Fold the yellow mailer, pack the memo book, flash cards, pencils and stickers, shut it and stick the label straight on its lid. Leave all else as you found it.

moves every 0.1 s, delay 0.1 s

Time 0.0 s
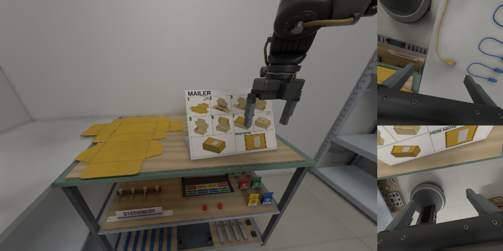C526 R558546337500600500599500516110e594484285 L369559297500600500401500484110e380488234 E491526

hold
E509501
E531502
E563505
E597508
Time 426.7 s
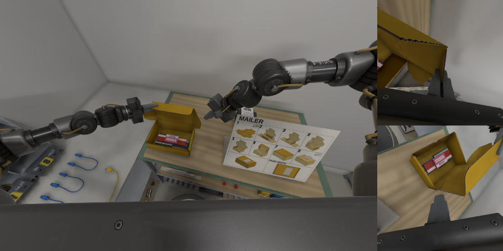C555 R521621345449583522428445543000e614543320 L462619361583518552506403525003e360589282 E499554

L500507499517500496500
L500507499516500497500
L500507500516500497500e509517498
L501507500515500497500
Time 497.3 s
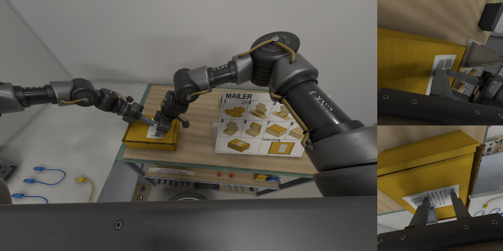C554 R463632335453588505493501400045e554547333 L457632344573568495568427495000e369555303 E499554

L497502512
L498502512
L498502512
L498502512
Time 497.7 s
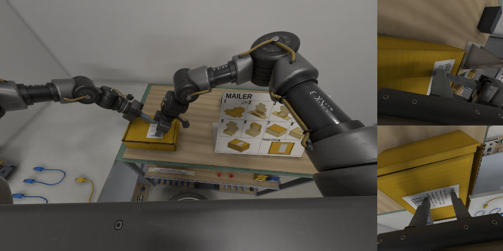C554 R463632335453588505493502400045e554547333 L456631347573568495568427495000e370555305 E499554

L498502510
hold
hold
hold
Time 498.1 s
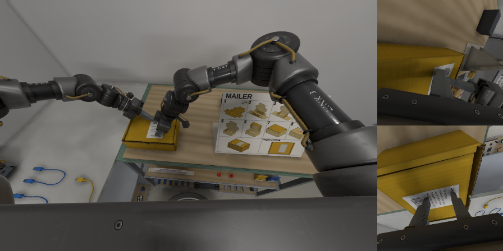C554 R463632335453588505493501400045e554547333 L456631350573568495568427495000e371555306 E499554

hold
R502492500 L499502502
R506483498498500499507
R516472493
R527470485499500500514 L500502501
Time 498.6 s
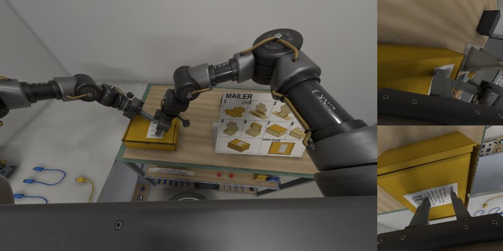C555 R465628334454588503493500400047e557543332 L456631350573568495568426495000e371555305 E499554

R533469482
R534471482499500500508
R533472483
R533472484499500499507
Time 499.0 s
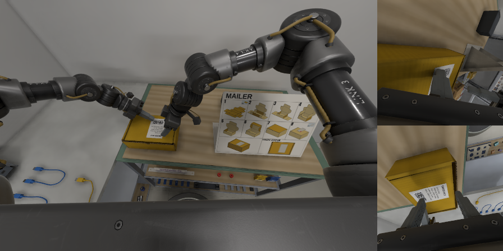C554 R477616328453588503493500400067e570534331 L456631350573568495568427495000e371555305 E499554

R534471483
R534470482500499500507e534472487
R535470481
R536470480500500500507
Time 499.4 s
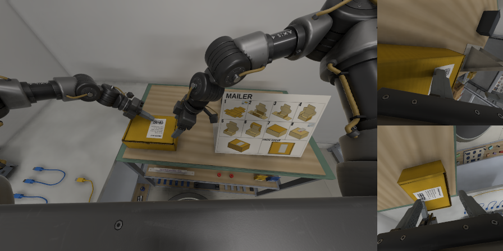C554 R490605321453588503493500400081e583523327 L456631350573568495568427495000e371555305 E499554

R536471480
R533473482
R522481489
R510492495
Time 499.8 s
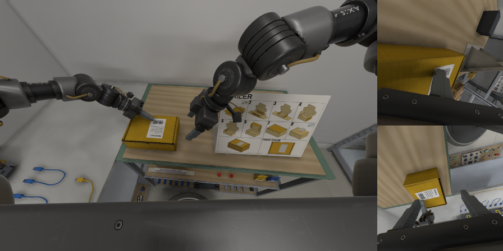C554 R503594313453588504493500400088e596516320 L456631350573568495568427495000e371555305 E499554

R501499500
hold
hold
hold
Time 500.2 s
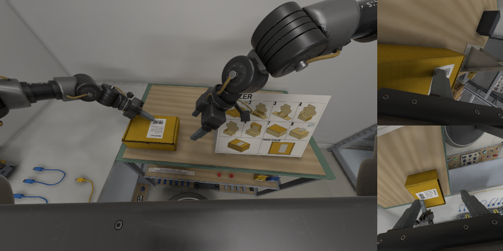C555 R504593313454588503493500400088e597515319 L456631350573568495568427495000e371555305 E499554

L500495498
L500491496501501501500
L502491495504507504500
L503495494507514506500
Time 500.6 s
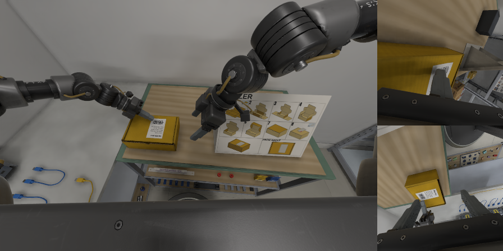C555 R504593313454589503493500400088e597515319 L456629349572569495569428492000e371553305 E499554

L505498494508518507500
L505500494508518507500
L504500494508518508500
L504500494508518508500
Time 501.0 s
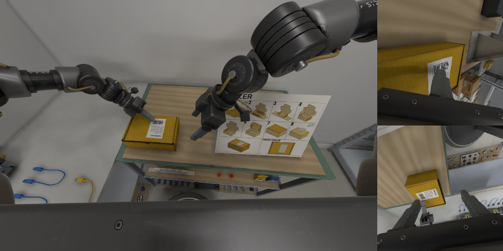C555 R504593313454589503493500400088e596515319 L457629346562577486571437468000e377547310 E499554

L503499494508518508500
L504499494508518507500
L504499494509519507500
L504500495508519507514
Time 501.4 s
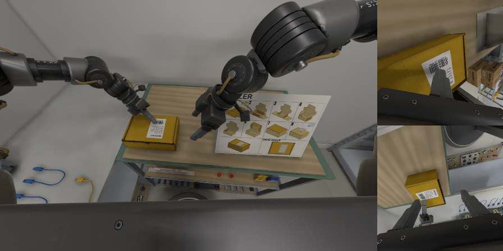C555 R504593313454589503493500400088e596515319 L459628344550584482565449444000e385540314 E499554

L504500495508518508506e524479510
L504499496508518508500
L504499495509518508500
L504499495508518507500e518492507
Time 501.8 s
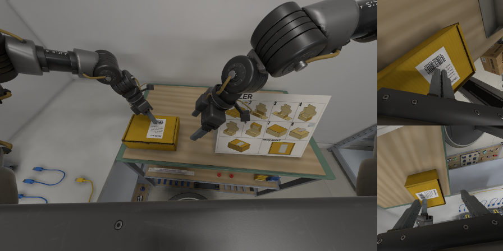C555 R504593313454589503493500400088e596515319 L460628343538590481555461427002e392534317 E499554

L503499496508518507500
L503499496508518507500
L504499497509518508500
L505499496509518508500
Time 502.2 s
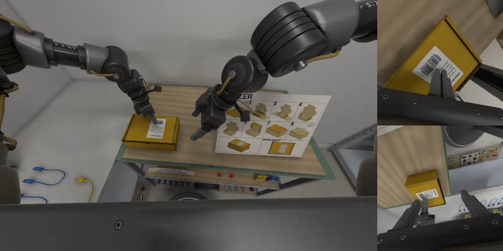C555 R504593313454589503493500400088e597515319 L462628341523596484536476410002e401529320 E499554

L507501495509518508500
L508504494508518507500
L509506494508518507500
L509507494508518507500
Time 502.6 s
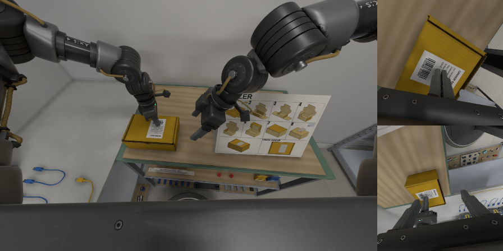C555 R504593313454589503493500400088e596515319 L464629339510599491514490402002e411525322 E499554

L509507494509518507500e524502506
L509506495508517507500e520505506
L506504497505511505500
hold
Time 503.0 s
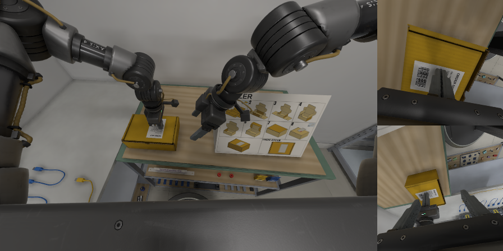C555 R504593313454589503493500400088e596515319 L468631337500600500493500400002e419525324 E499554

hold
hold
hold
hold
L500501500
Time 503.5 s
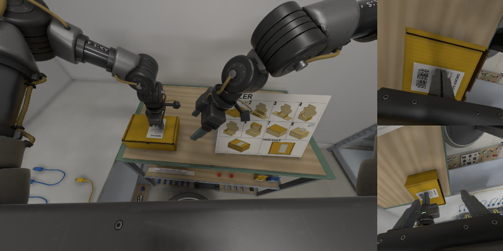C555 R504593313454589503493500400088e596515319 L468632337500600500493500400002e420525324 E499554

L500503500
L500504500
L500504500
L500504500
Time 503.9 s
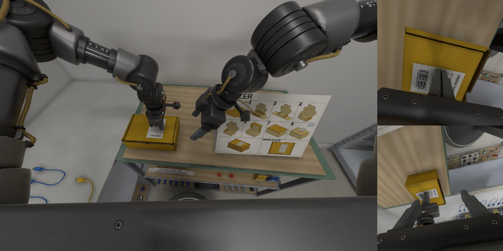C555 R504593313454589503493500400088e596515319 L468633338500600500493500400002e420526325 E499554

L500504499
L500505499
hold
hold
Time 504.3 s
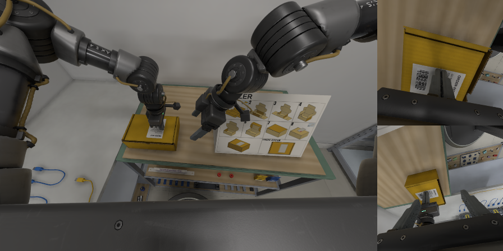C554 R504593313454589503493500400088e596515320 L468633338500600501493501400002e420527325 E499554

L500504499499500500514
hold
hold
L500504500
L500504501500500500514
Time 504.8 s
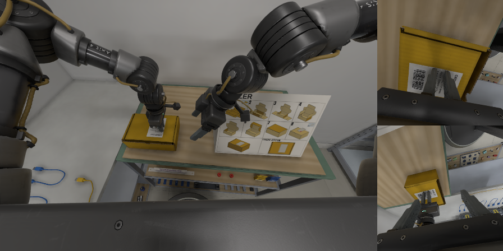C554 R504593313454589503493500400088e596515320 L468633338500600501493501400016e420527326 E499554

hold
hold
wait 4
L500504499
L500504497
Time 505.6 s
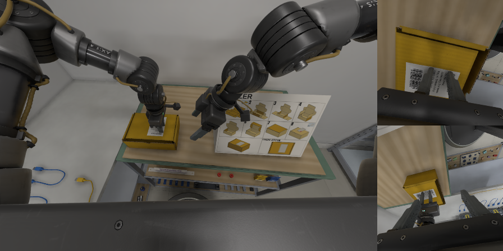C554 R504593313454589503493500400088e596515320 L468633338500600501493501400030e420527325 E499554

L500504496
L499503495
L499503493
hold
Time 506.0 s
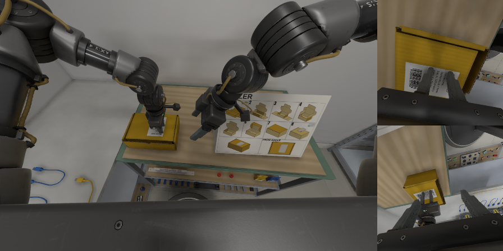C555 R504593313454589503493500400088e596515319 L468633336500600502493502400030e420526325 E499554

L500504496
hold
hold
R495510503506500499486
R490519505512500499472
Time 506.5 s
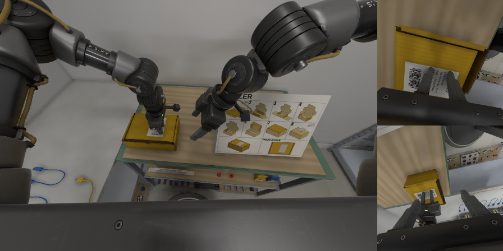C555 R504593313454588504493500400088e595515320 L468633336500600502493502400030e419527325 E499554

R485525506515500499500
R485524506516500499477
R485524506516500499500
R486523506516500499485
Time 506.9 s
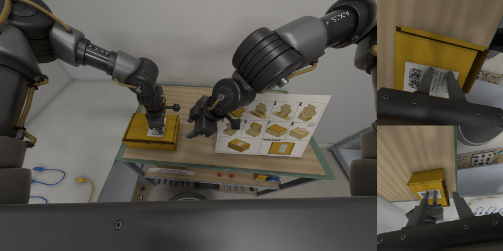C555 R500601315455587519493517402046e584517324 L468633336500600502493502400030e420527325 E499554

R485523506516500499500
R484523505517500499486
R484523505517500499500e430505498
R485523505517500499489
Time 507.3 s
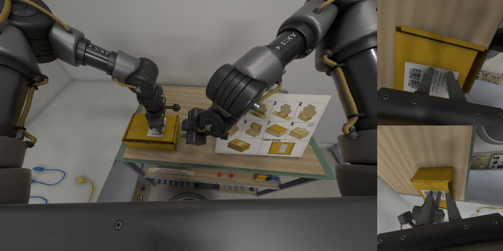C555 R493611317456581539494541409017e556521327 L468633336500600502493502400030e419527325 E499554

R486523506516500498500
R485522506515500499500
R485521507510500499500
R486521509505500500500
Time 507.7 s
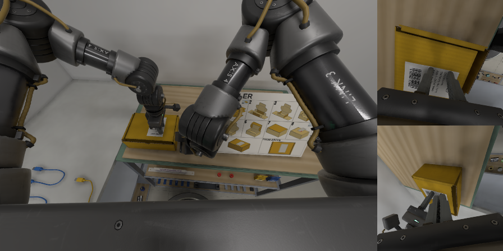C555 R487619319457572555495559419003e530525321 L468633336500600502493502400030e420526325 E499554

R488522511
R490521511 L500504498
R494513507
R497505503
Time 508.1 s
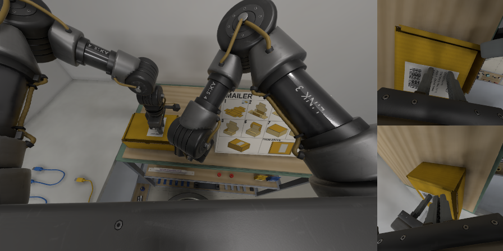C555 R482627323457570556495560421003e531535325 L467633336500600502493502400030e419526325 E499554

hold
hold
hold
R500501500
hold
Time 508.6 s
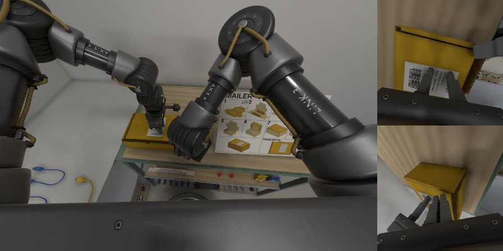C555 R482628323457571556495560420003e532535325 L468633336500600502493502400030e419526325 E499554

R500502500
R501503500
R501503500
R501503501
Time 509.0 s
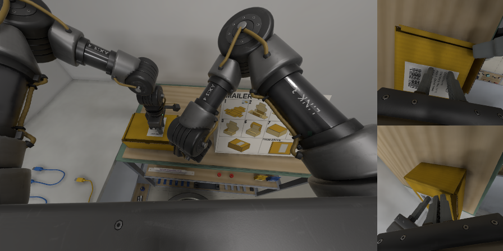C555 R482629323457570556495560421003e532536325 L468633336500600502493502400030e419526325 E499554

R500503501
R500503500
R500503500
R500503500
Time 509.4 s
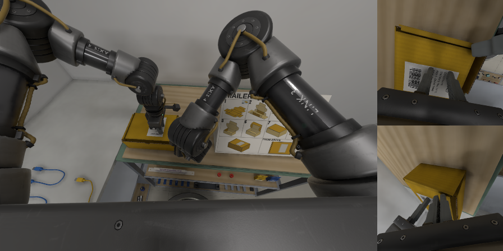C555 R482630324457570556495561421003e532537326 L468633336500600502493502400030e419526325 E499554

R500500500 L500500500500500500500
hold
hold
hold
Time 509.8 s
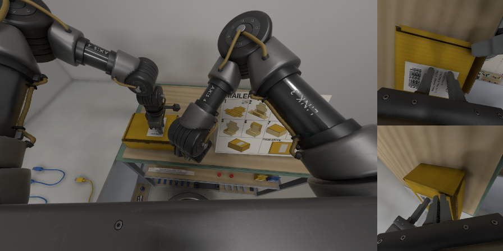C555 R482629323457570556495561421003e532537325 L468633336500600502493502400030e419526325 E499554

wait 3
R500502500
R499503500
R500504500
hold
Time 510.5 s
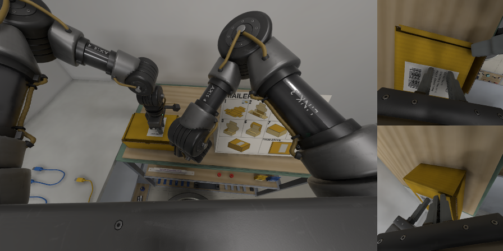C554 R482630324457570556495561421002e532538326 L468633336500600502493502400030e419526325 E499554

hold
R500504500
hold
hold
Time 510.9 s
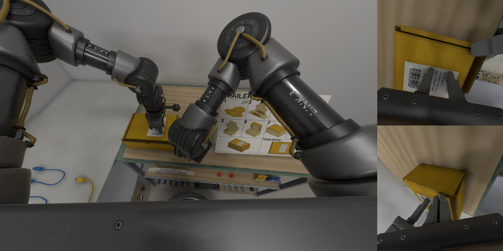C554 R482630324457570557495561421002e532538326 L468633336500600502493502400030e419526325 E499554

hold
R500504500 L500501500
L500502499
R500505500 L500503497
L500504496
L499504495
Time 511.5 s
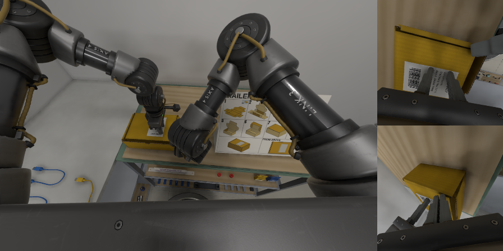C554 R482630324457570557495561421002e531538326 L468633336500600503493503400030e419526325 E499554

L499504494
L499503494
L499503495
L500503496
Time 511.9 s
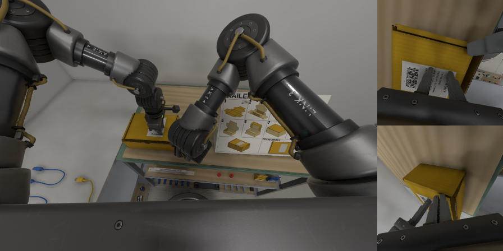C554 R482630324456570557495561421002e531538326 L467633334500600503493503400031e419526325 E499554

L500504497
hold
hold
L499499501499500500500
L499497500499500499491
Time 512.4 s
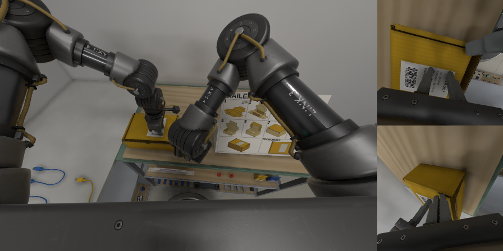C554 R482630324457570557495561421002e531538326 L467633333500600503493503400030e419526325 E499554

L501496498498500495500
L503498494497501491483
L504499493497501488500
L504500492498500487494
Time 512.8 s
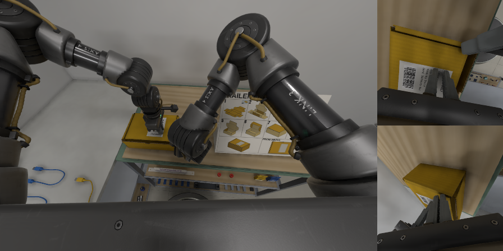C554 R482630324456570557495561421002e531538326 L468632332510600500493501400012e411528324 E499554

L504499492498500487500
L504499493498500487500
L503499496
L501500499499500496500
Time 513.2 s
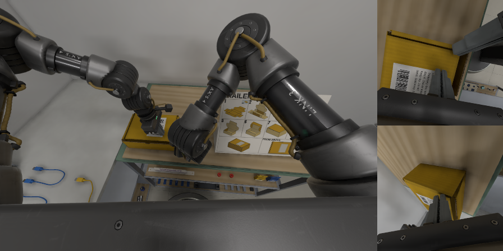C554 R482630324457570557495561421002e531538326 L470632329524597498493500400002e402531322 E499554

hold
hold
hold
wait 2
L500501501
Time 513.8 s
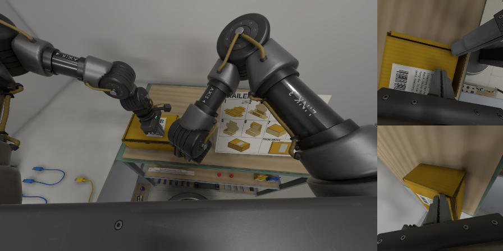C554 R482630324457570557495561421002e531538326 L470632329526597497493499400002e400532321 E499554

L500502501
hold
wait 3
L499502501
L499503501
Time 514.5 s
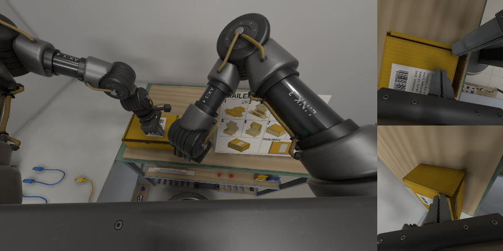C554 R482630324457570557495561421002e531538326 L470632329526597498493499400002e400533321 E499554

L500504500
L500503500
L500504500
L496504501
L488503501
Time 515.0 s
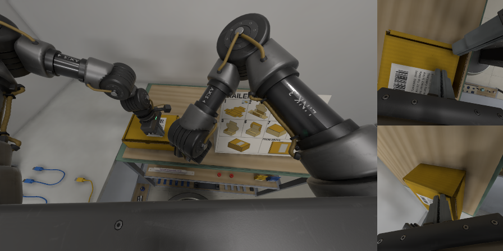C554 R482630324457570557495561421002e531538326 L470633329526597498493500400002e399533321 E499554

L480503502
L476504502
L475504502
L475504502
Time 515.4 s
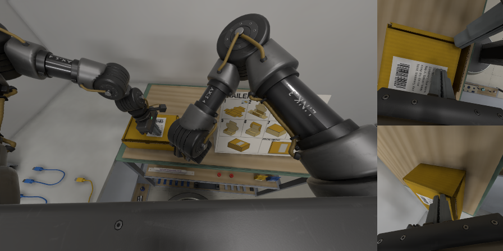C554 R482630324456570557494561421002e531538326 L464633330527596498492500400002e393534318 E499554

L475504502
L476504502
R500505501 L480504507
L487503515
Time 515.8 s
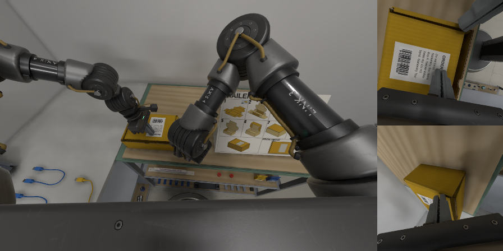C554 R482630324456570557494561421002e531538326 L455633330527596498492500400002e385534314 E499554

L499503517
L510503511
L519503505500500501500
R501505501 L524503501
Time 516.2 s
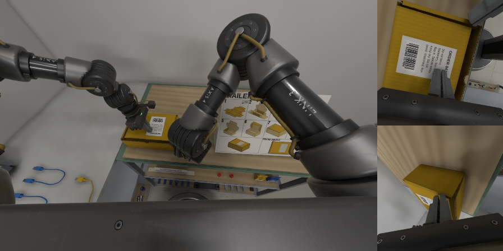C554 R482630324457570557495561421002e532538326 L456633335526596498493499400002e389534316 E499554

L525503499
L524503499
L523503499
L524503499
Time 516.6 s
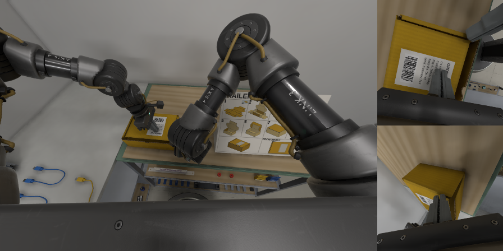C554 R483630324457570557495561421002e532538326 L464633334526597498493499400002e396534320 E499554

L520504500
R500501501500500500500 L500501501500500500500
hold
hold
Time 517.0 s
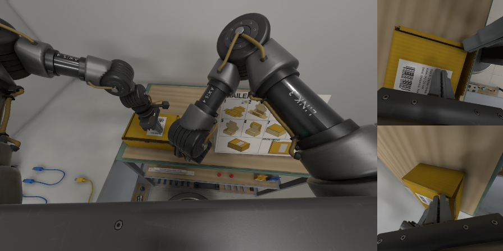C554 R482630323456570557495561421002e531538326 L467633334525597498492499400002e398534321 E499554

hold
hold
L499500501
L499498501
L500496502500500501506
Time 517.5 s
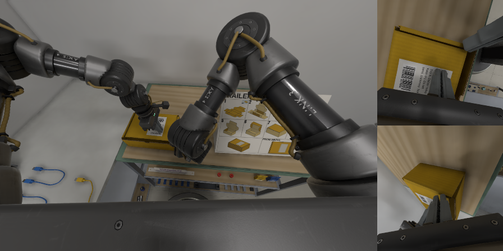C554 R482630323457570557495561421003e531538326 L467633333525597497492499400002e398534321 E499554

L501497506500500505500
L501499510501501509507
L501501513501502512500
L501501514502502513503
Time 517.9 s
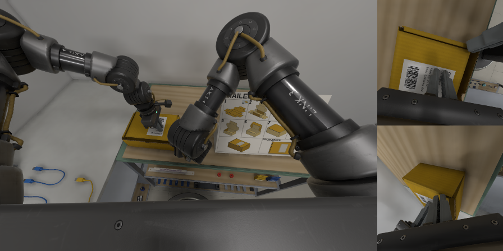C554 R482630323457570557495561421003e531538325 L467632337516599498491499400008e406531323 E499554

L501500514502501513500
L501500512502501512500
L501502508
L500504504
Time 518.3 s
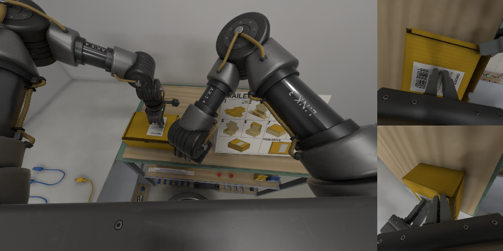C554 R482630323457570557495561421003e531538325 L468632341501600500490500401011e418528325 E499554

L500505502500500501500
L500505501
hold
hold
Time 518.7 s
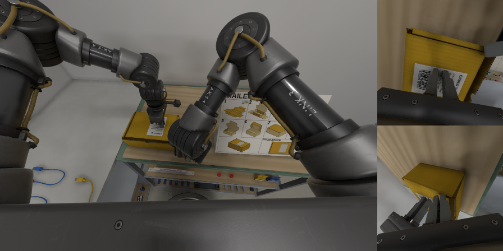C554 R483630323457570557495561421003e531538326 L468633342500600500490500401011e419529326 E499554

hold
L500503500
L500504500
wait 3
L500500499
L499496499
L491495500
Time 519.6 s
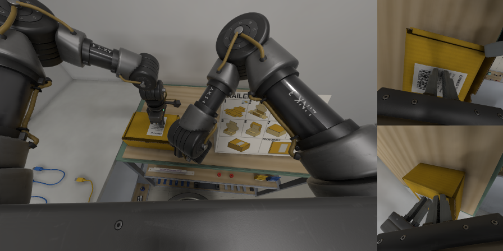C554 R482630323457570557495561421003e531538325 L468633341500600500490500401011e419529326 E499554

L484497502
L485502503
L493505502
L499506501
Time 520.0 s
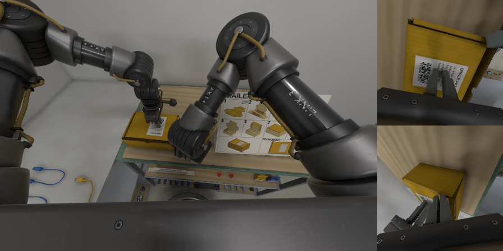C554 R483630323457570557495561421003e531538326 L463632342500600500490500401011e415529325 E499554

R500501501 L500505500
L500504500
hold
hold
